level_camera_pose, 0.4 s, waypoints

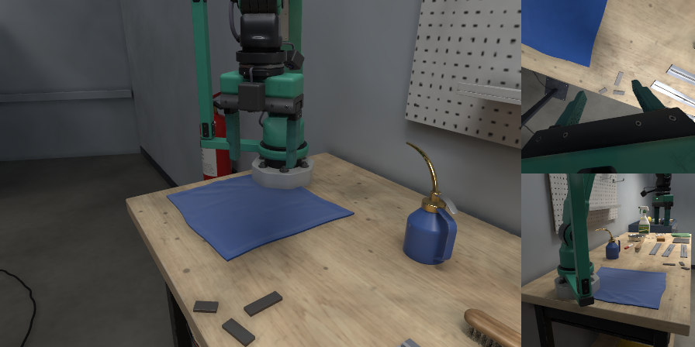R 1 193 526, 0 100 0, 92 0 -40, 82. Camera 415, 0 39 92, 100 1 0
R500548381500600500592500460082

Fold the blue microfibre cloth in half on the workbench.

R481560407500600500579500439066
